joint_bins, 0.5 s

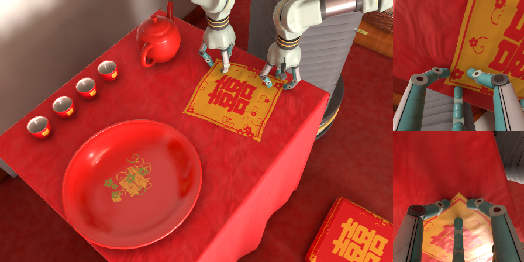R joints 99 80 -111 140 -129 95 140, 302 -346 15, 4 1 -100, 30 95 2, 39, tips 0 -28 146, 24 13 146, -24 14 147. L joints 93 -14 -102 80 -112 90 -10, 404 -184 15, 1 -4 -100, 23 -97 4, 39, tips 0 28 146, 24 -14 146, -23 -14 147. Torso joints 191. Camera 1092 -439 831, -55 -1 -83, 10 99 -7

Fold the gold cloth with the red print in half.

128 125 129 127 127 129 130 13 128 154 116 98 111 110 158 111 110 129 125 128 123 129 129 126 8 128 103 115 99 144 109 158 145 109 128
